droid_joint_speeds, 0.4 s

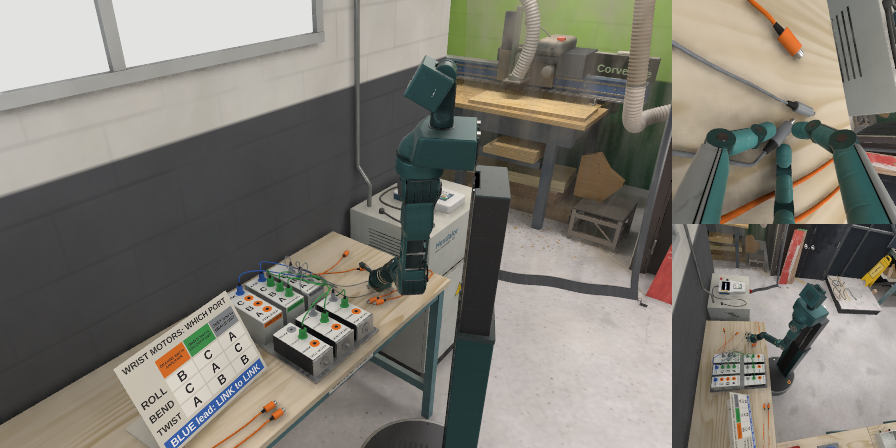R joints 73 -1 74 42 -47 37, 238 -399 20, 8 -74 -67, -86 -38 33, 22, tips 0 -20 152, 16 10 153, -16 9 152. Torso joints 837. Base. Camera -24 1326 1252, 22 -85 -48, -97 -24 -2

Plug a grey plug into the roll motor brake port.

[0.00, 0.01, -0.02, 0.01, 0.01, -0.01, 0.86, 0.000, 0.006, 0.000, -0.006, -0.003, -0.001, 0.005, -0.003, -0.001, 0.000, 0.000, 0.000, 0.000]
